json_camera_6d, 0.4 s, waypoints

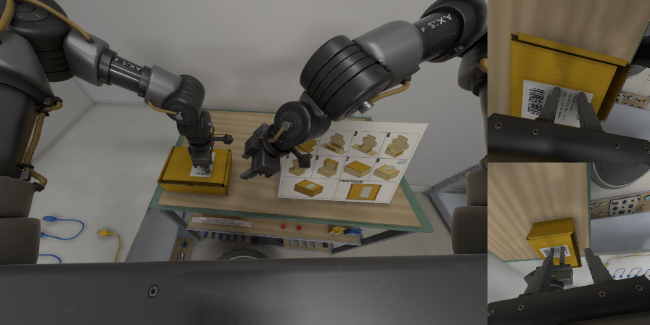R 6 8 448, -46 38 81, -7 89 -46, 53. L -131 14 607, 0 57 82, -7 82 -57, 30. Base. Head -1 54. Camera 606, 0 -58 -81
{"right": {"position": [0.006, 0.008, 0.448], "rotation": [0.887, 0.266, 0.377, -0.072, 0.887, -0.457], "gripper": 0.053}, "left": {"position": [-0.131, 0.014, 0.607], "rotation": [0.998, 0.056, -0.039, -0.068, 0.822, -0.566], "gripper": 0.030}, "base": [0.000, 0.000, 0.000], "head": [-0.020, 0.951]}

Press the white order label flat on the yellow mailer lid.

{"right": {"position": [-0.021, 0.027, 0.486], "rotation": [0.895, 0.156, 0.419, -0.066, 0.973, -0.222], "gripper": 0.031}, "left": {"position": [-0.131, 0.017, 0.609], "rotation": [0.998, 0.056, -0.040, -0.069, 0.814, -0.577], "gripper": 0.030}, "base": [0.000, 0.000, 0.000], "head": [-0.019, 0.951]}
